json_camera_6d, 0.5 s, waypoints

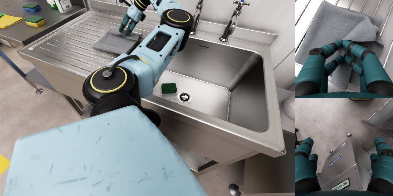R 427 301 110, 0 60 80, -34 -75 56, 112, tips 19 -66 131, 19 66 131, -19 66 131, -19 -66 131. L -119 -352 680, -61 47 64, 1 -80 60, 0, tips 19 3 132, 19 -7 132, -19 -8 132, -19 9 132. Camera 1302, 0 -59 -80
{"right": {"position": [0.427, 0.301, 0.110], "rotation": [-0.940, 0.275, -0.204, -0.342, -0.754, 0.561], "gripper": 0.112, "thumb": [0.019, -0.066, 0.131], "index": [0.019, 0.066, 0.131], "middle": [-0.019, 0.066, 0.131], "ring": [-0.019, -0.066, 0.131]}, "left": {"position": [-0.119, -0.352, 0.680], "rotation": [-0.794, -0.369, -0.482, 0.012, -0.803, 0.595], "gripper": 0.000, "thumb": [0.019, 0.003, 0.132], "index": [0.019, -0.007, 0.132], "middle": [-0.019, -0.008, 0.132], "ring": [-0.019, 0.009, 0.132]}}

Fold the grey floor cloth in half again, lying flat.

{"right": {"position": [0.427, 0.301, 0.110], "rotation": [-0.940, 0.275, -0.204, -0.342, -0.755, 0.560], "gripper": 0.112, "thumb": [0.019, -0.066, 0.131], "index": [0.019, 0.066, 0.131], "middle": [-0.019, 0.066, 0.131], "ring": [-0.019, -0.066, 0.131]}, "left": {"position": [-0.118, -0.371, 0.674], "rotation": [-0.748, -0.462, -0.477, 0.103, -0.790, 0.604], "gripper": 0.000, "thumb": [0.019, -0.012, 0.123], "index": [0.019, 0.015, 0.120], "middle": [-0.019, 0.015, 0.120], "ring": [-0.019, -0.013, 0.120]}}
